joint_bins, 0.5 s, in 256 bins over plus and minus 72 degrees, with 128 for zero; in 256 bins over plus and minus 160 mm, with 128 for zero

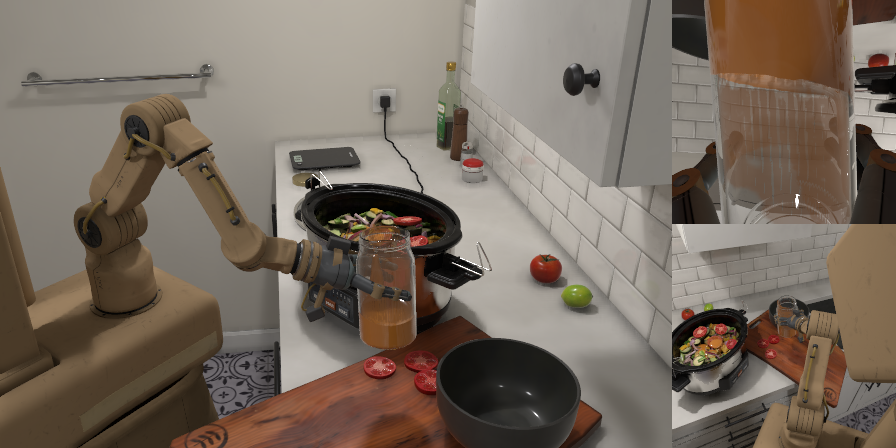R joints 82 30 116 -41 -53 -54, 253 -430 233, 68 -65 -35, 66 75 -12, 72, tips 0 -43 122, 10 45 123, -10 42 123. Torso joints 556. Camera -425 -892 724, 69 58 -43, 64 -77 -3

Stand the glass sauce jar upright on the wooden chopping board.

148 161 117 128 107 129 138 128 128 128 128 128 128 128 128 128 128
